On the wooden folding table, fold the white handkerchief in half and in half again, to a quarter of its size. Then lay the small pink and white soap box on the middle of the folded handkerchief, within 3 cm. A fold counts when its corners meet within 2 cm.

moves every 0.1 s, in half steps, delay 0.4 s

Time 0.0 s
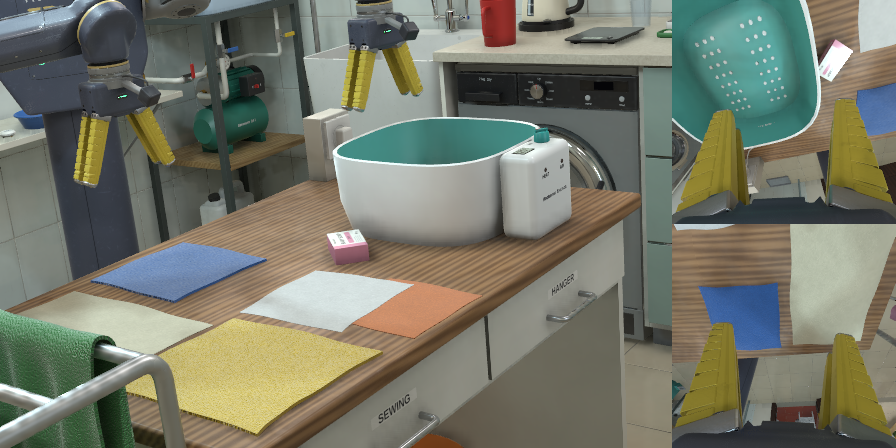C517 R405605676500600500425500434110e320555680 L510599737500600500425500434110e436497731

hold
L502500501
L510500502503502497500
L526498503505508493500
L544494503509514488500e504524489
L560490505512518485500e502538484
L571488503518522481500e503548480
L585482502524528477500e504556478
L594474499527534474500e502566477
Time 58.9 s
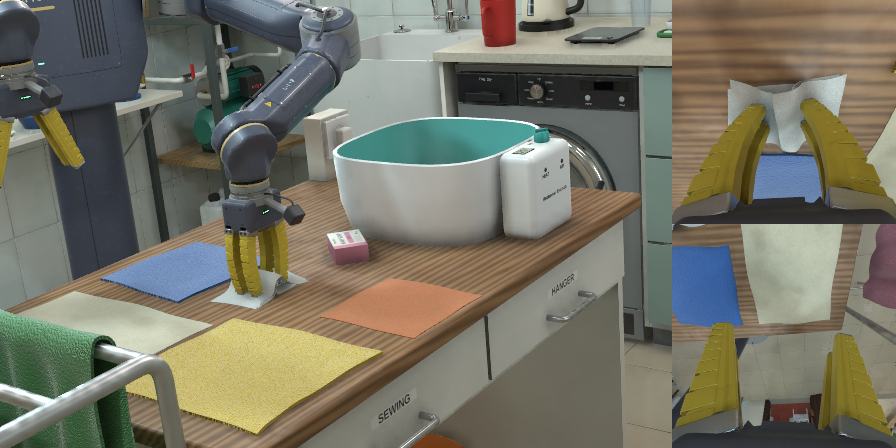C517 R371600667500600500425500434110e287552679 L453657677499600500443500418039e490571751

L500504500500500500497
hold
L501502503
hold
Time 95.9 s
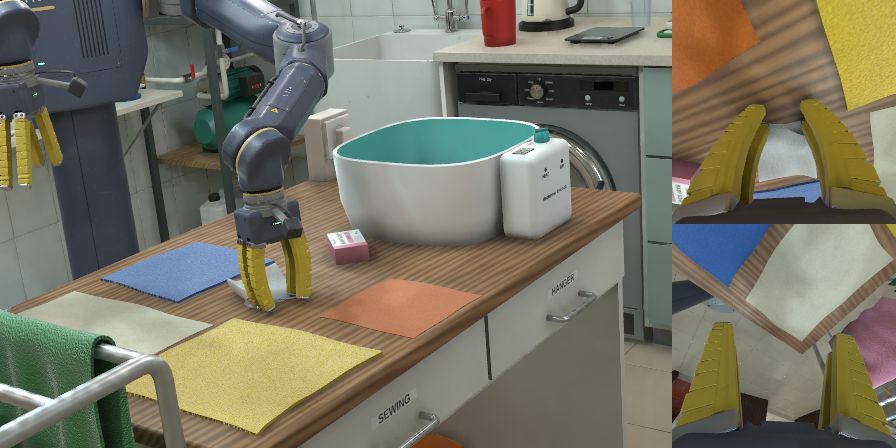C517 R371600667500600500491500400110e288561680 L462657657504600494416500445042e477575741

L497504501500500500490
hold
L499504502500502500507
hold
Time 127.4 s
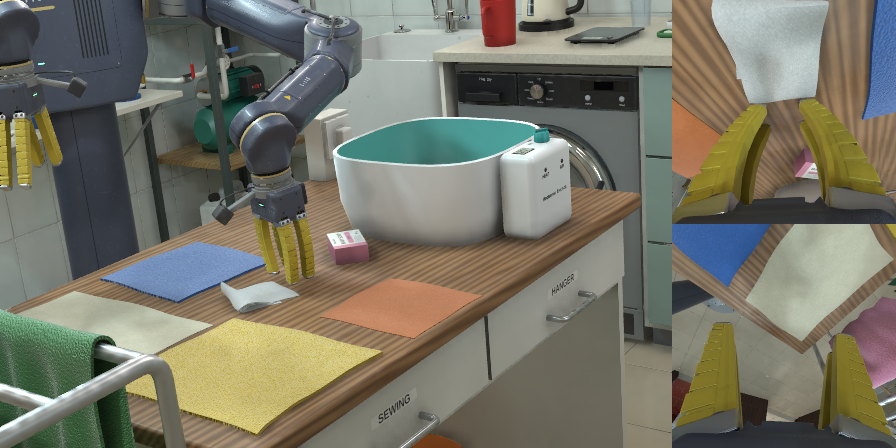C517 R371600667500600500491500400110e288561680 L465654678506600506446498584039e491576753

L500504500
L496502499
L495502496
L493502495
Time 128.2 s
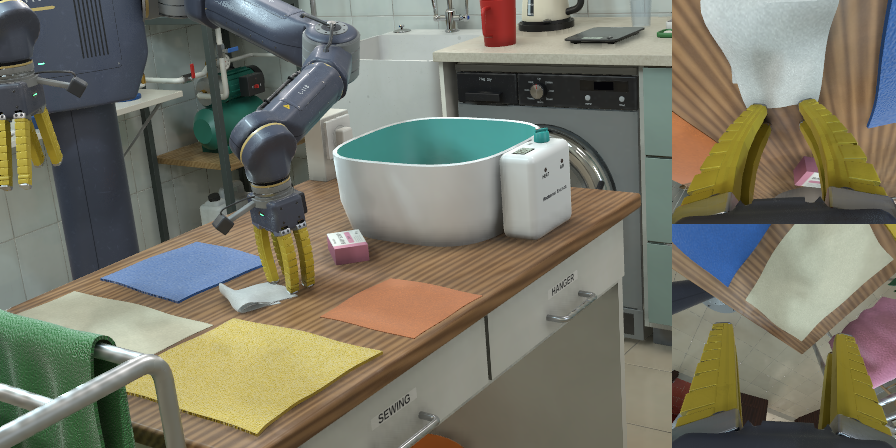C517 R371600667500600500491500400110e288561680 L464657677506600506446498584039e489578752

hold
L498502499
hold
L498500499
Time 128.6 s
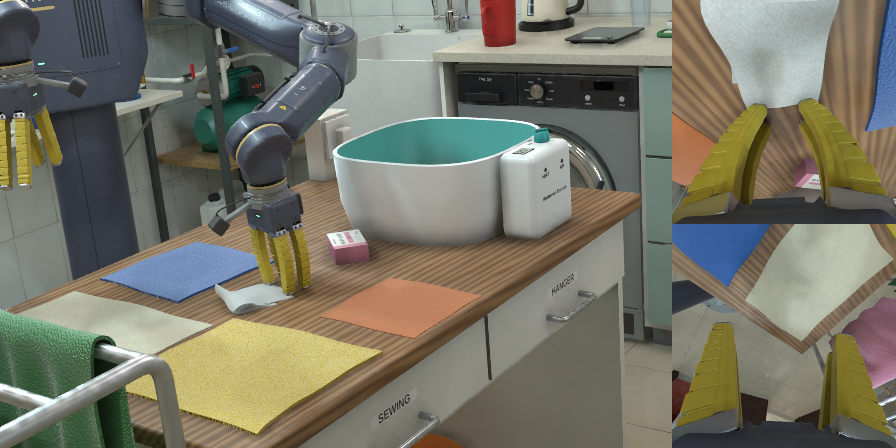C517 R371600667500600500491500400110e288561680 L463657676506600506446498584039e488578751

L501484498
L501470498500498500497
L500472494498488499500
L501486492497476501500
L502492490496466500500
L502496488496462500497
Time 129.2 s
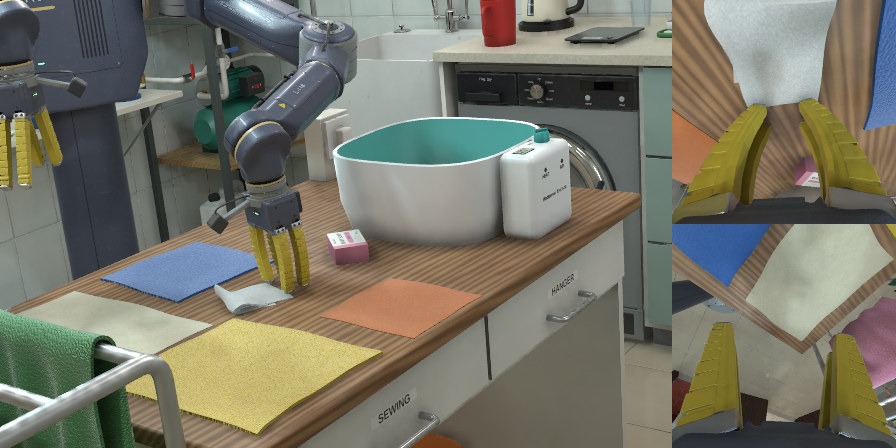C517 R371600667500600500491500400110e288561680 L463654676506600506445498584039e489576751

L500498487496462500500
L501500485496462500497
L500498487496462499500
L500498487496462499500
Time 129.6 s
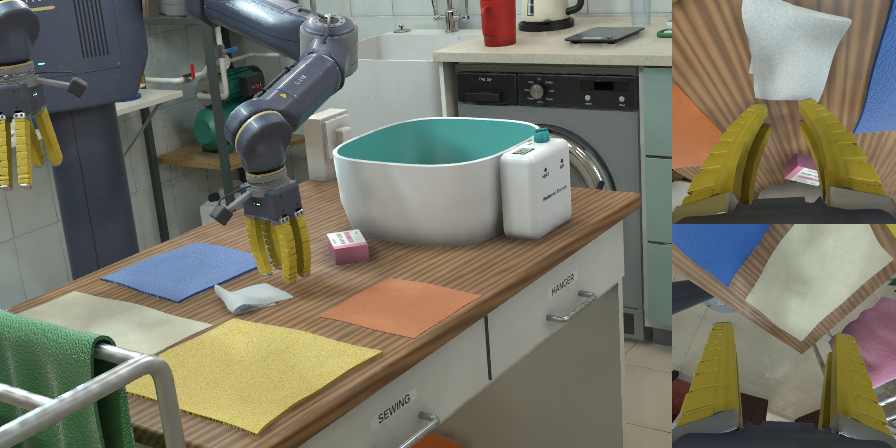C517 R371600667500600500491500400110e288561680 L463651674505600505428500569035e489574750

L500500487494462500500
L501500485494462500496
L503498486496462500500
L501498485496462500500
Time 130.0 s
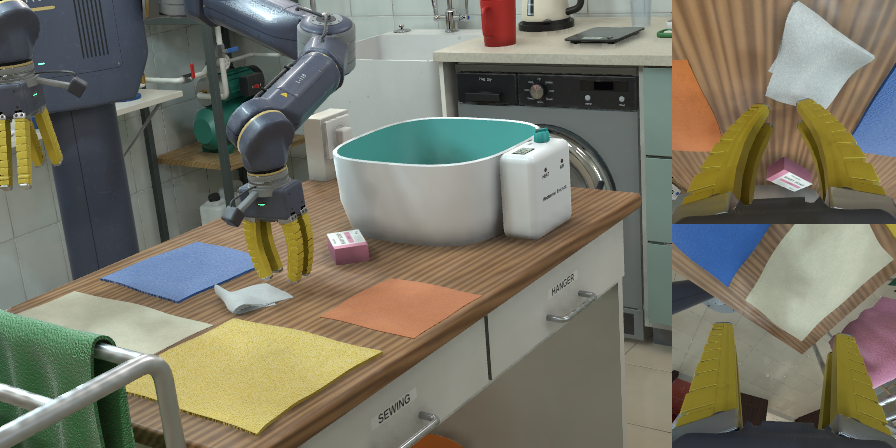C517 R371600667500600500491500400110e288561680 L463651671504600503411502546034e487573749

L502498488496462500500
L500498487496462500496
L501498485494462498500
L501500485494462498500
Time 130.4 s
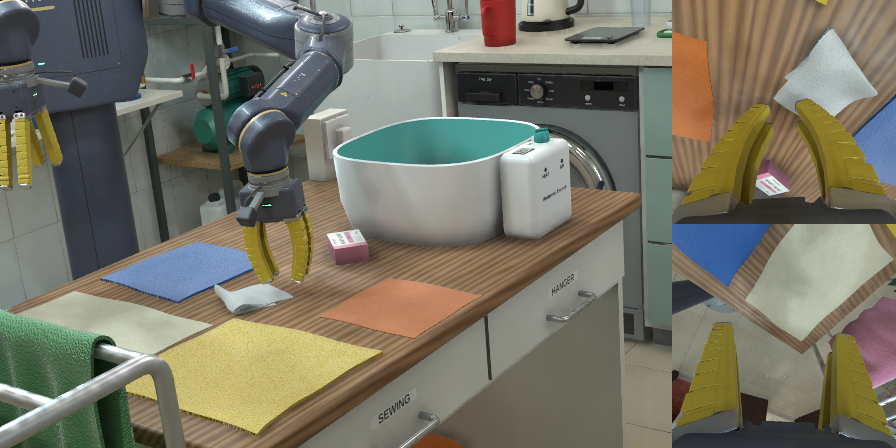C517 R371600667500600500491500400110e288561680 L463651668503600500402503519031e487573748

L500500487496462500500
L500500487496462500497
L500498487496462500500
L500498487496462500497e495488492
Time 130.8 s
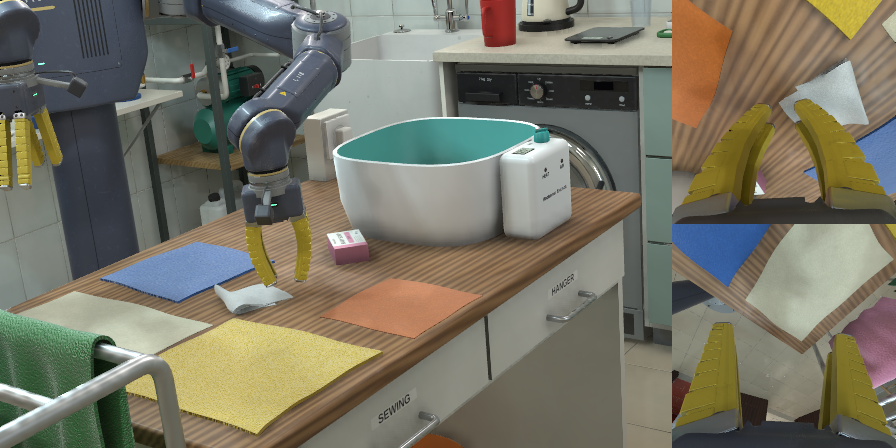C517 R371600667500600500491500400110e288561680 L464651665504600498401504490028e485572747

L503498486496462500500
L501498485494462500497
L500498487494462498500
L500498487496462499500
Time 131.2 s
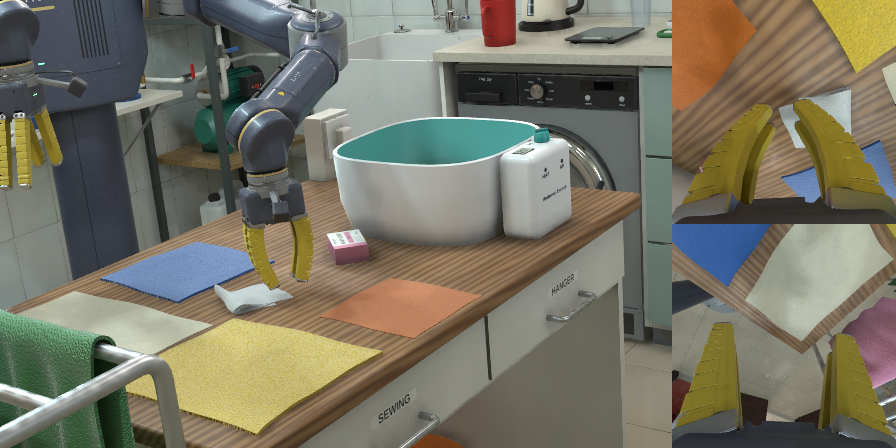C517 R371600667500600500491500400110e288561680 L464651662505600496407503463025e484571745

L501498485496462500500
L502500488496464500500
L503500493496478500500
L501500498498492499497
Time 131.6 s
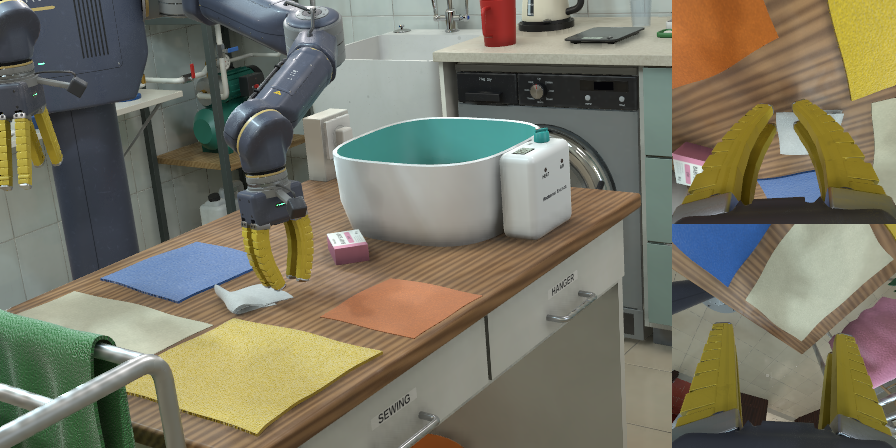C517 R371600667500600500491500400110e288561680 L464650659507600494422502438023e482569743

hold
hold
hold
hold
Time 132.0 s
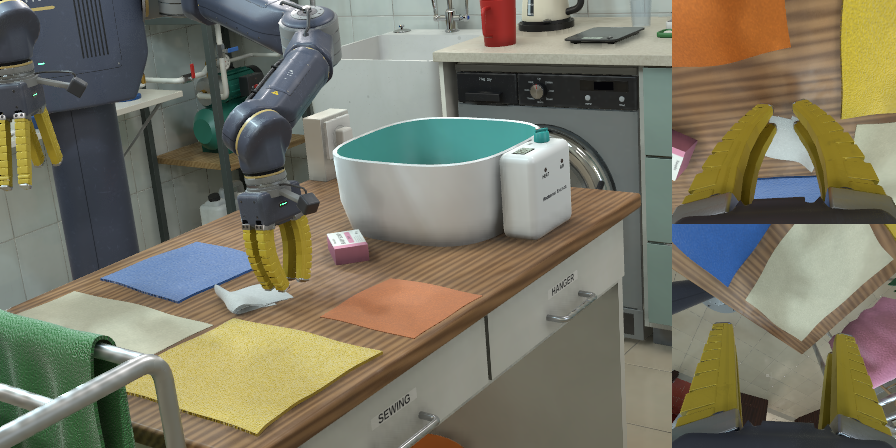C517 R371600667500600500491500400110e288561680 L465650658508599493434500425023e481569743

L502512501500506500500
L502524501499512497500
L504530501499512497500
L503524499499512497500
L503514499
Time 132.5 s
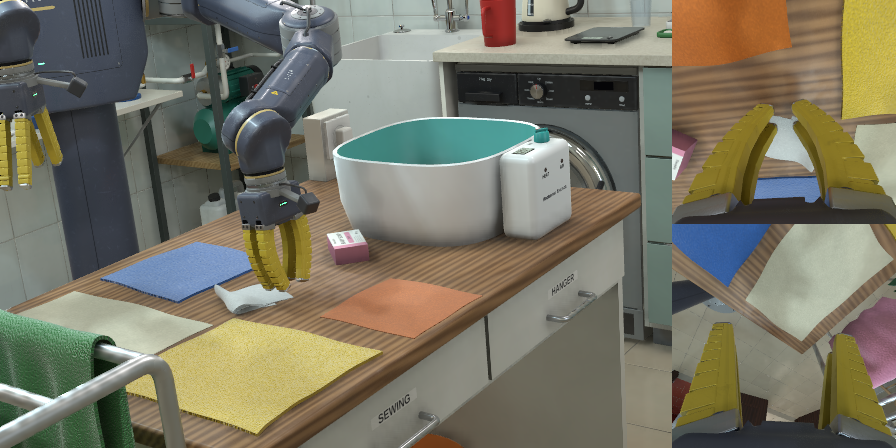C517 R371600667500600500491500400110e288561680 L464650658508599493433500425021e481570743

L500506500
hold
hold
L500484500500500500523
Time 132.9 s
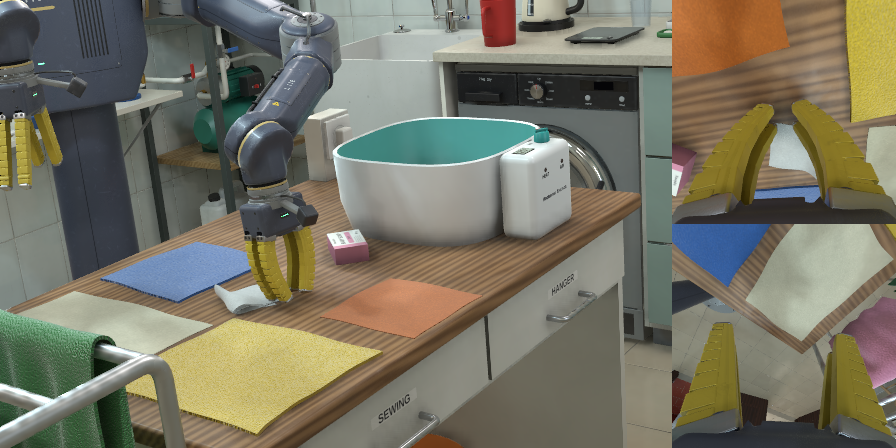C517 R371600667500600500491500400110e288561680 L465656658509599492427501432021e481573743

L500468500500500500540
L497462501500500500540
L494468504500502500540
L483478506503506503540
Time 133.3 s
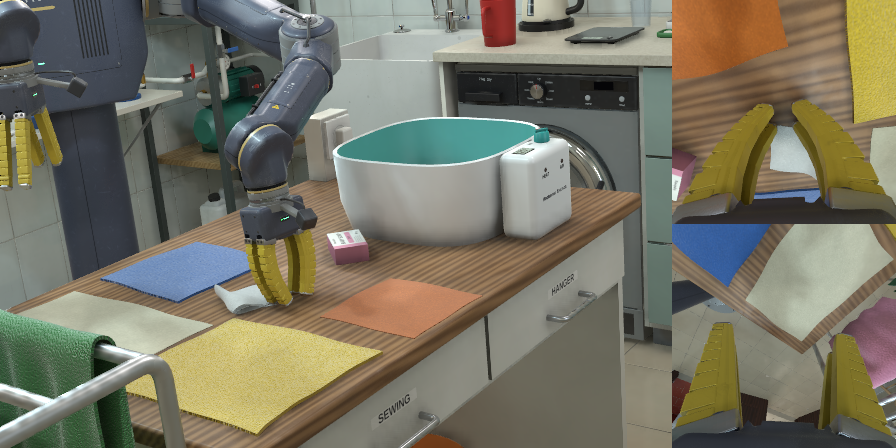C517 R371600667500600500491500400110e288561680 L465655658509599492427501432021e481572743

L470490512507512505540
L460498515507516505540
L460500517506516507530
L460502517506516507500
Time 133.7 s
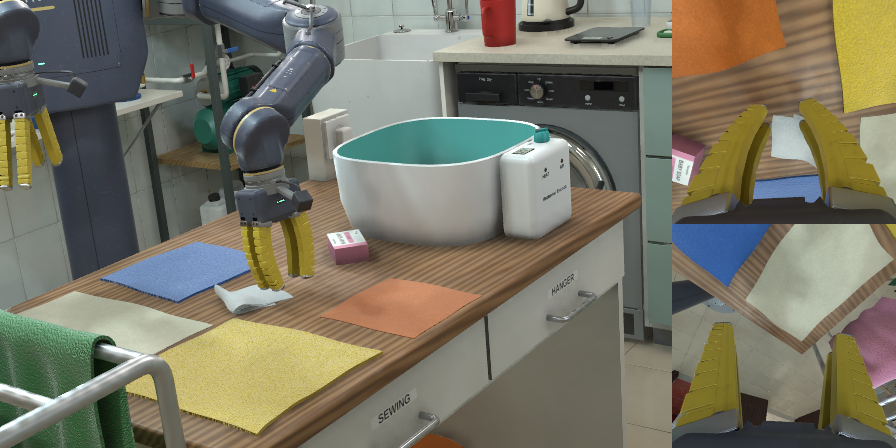C517 R371600667500600500491500400110e288561680 L464648659508599492426500433053e483568744

L460504515506516507500
L460504515507516505500
L464506516507514505500
L475514510505508504500
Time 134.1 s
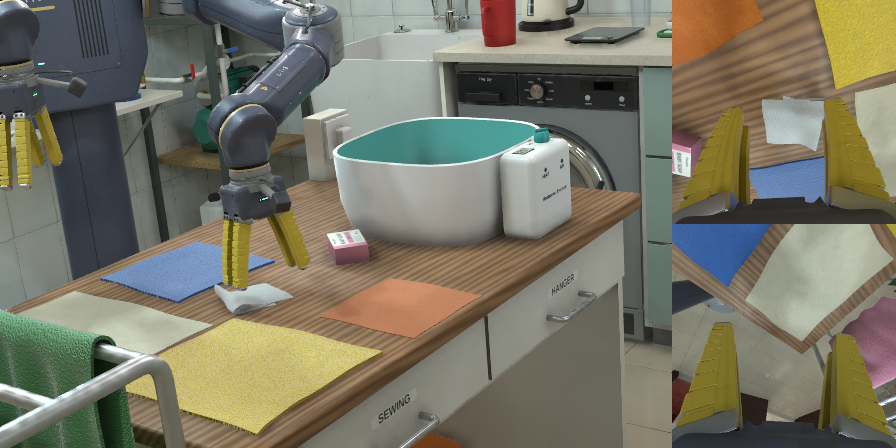C517 R371600667500600500491500400110e288561680 L455648662503600496418500442097e482569743

L488522504
L496526500
L500526500
L500526500
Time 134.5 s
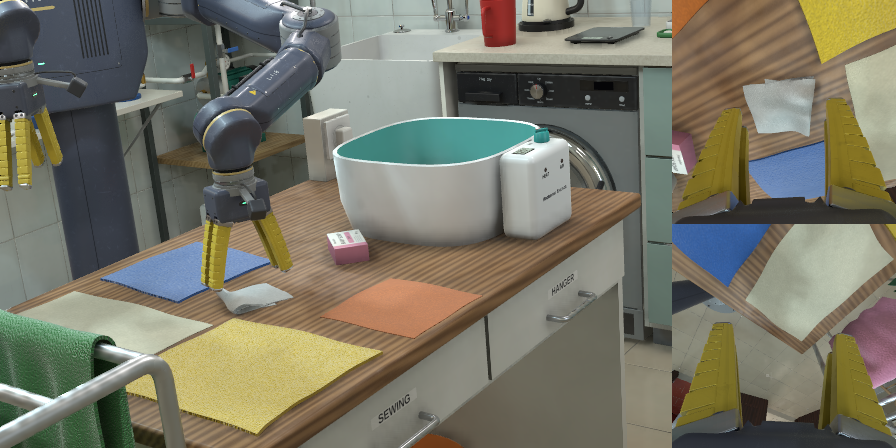C517 R371600667500600500491500400110e288561680 L448650665500600500413500451097e481570742

L500524500
L500514500
hold
hold
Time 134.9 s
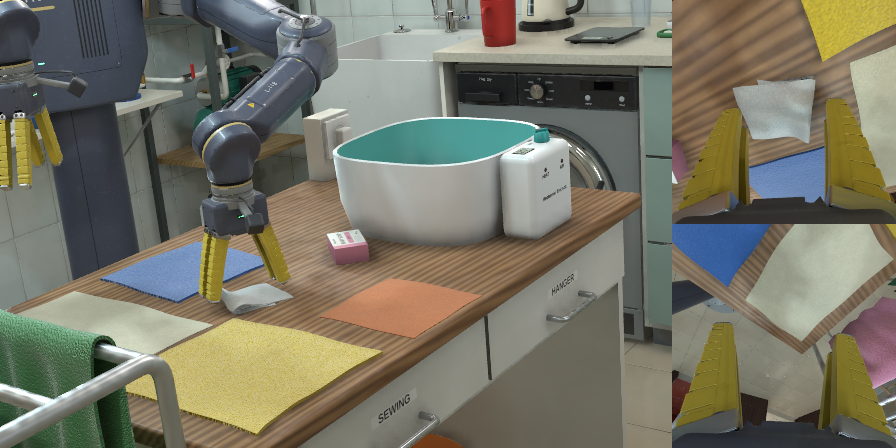C517 R371600667500600500491500400110e288561680 L447655665499600500413500451097e479574742

L502500501500502500493
hold
L500502500500500500500
hold
hold
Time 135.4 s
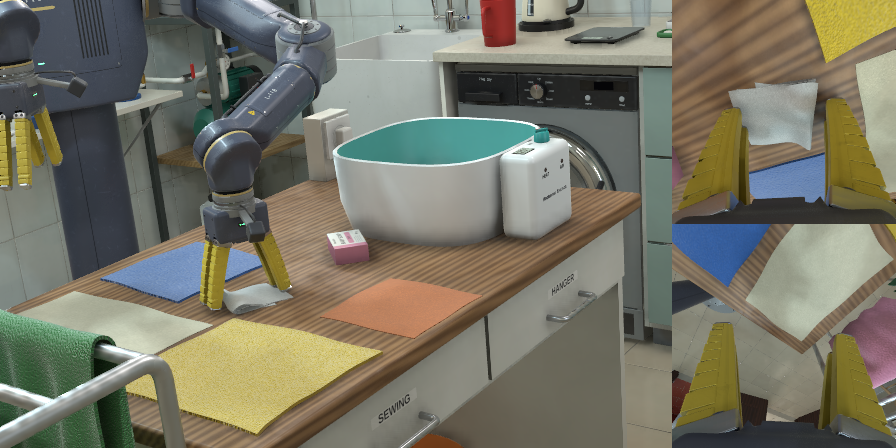C517 R371600667500600500491500400110e288561680 L447657665499600500413499451097e479575742

hold
hold
L500502500
L500504500
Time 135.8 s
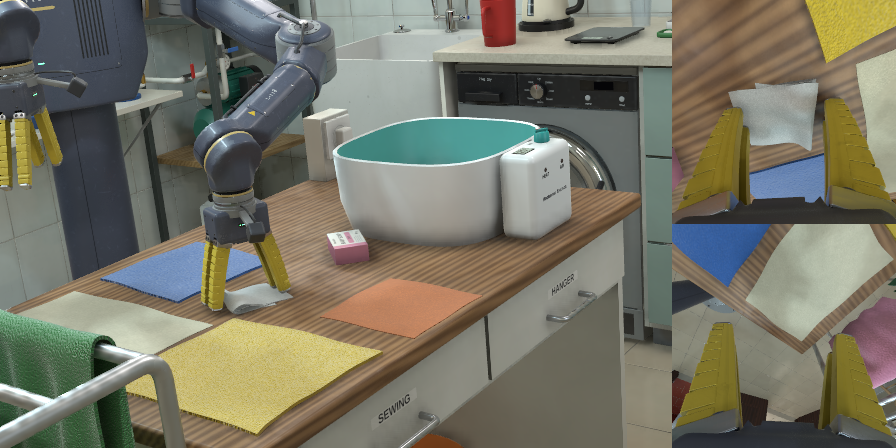C517 R371600667500600500491500400110e288561680 L447657665499600500413499451090e479575742

L500504500
L500506500
hold
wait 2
L499506502499500502495
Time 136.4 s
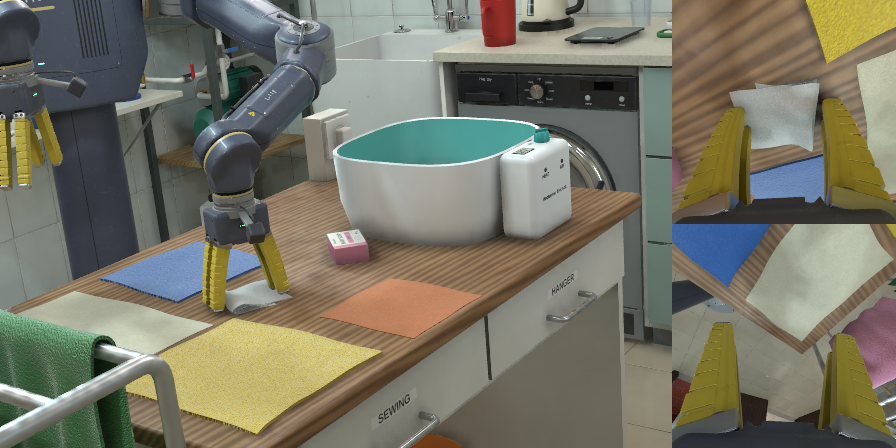C517 R371600667500600500491500400110e288561680 L447658665500600500413500451090e478575742

hold
hold
L498506499
L498506499499500502495
hold
